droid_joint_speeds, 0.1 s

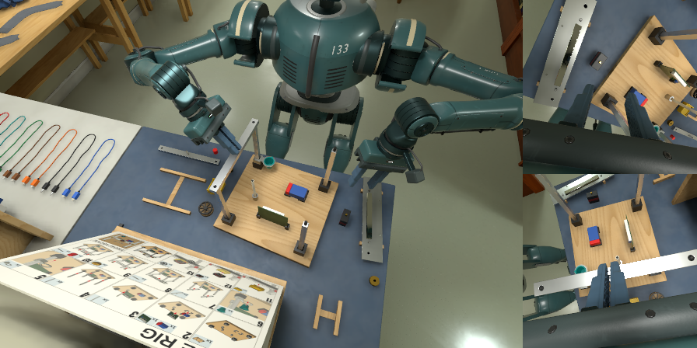R joints 84 52 -60 111 -69 83 -23, 420 -122 251, 6 57 -82, 100 -10 0, 4. L joints 106 65 -91 129 -82 79 -95, 383 196 182, 22 -22 -95, 32 -90 29, 43. Torso joints 346. Base. Camera 775 105 805, -47 -22 -86, -32 94 -6

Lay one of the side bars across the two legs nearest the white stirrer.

[0.00, 0.00, 0.00, 0.00, 0.00, 0.00, 0.00, 1.00, 0.00, 0.00, 0.00, 0.00, 0.00, 0.00, 0.00, 0.60, 0.000, 0.000, 0.000, 0.00]
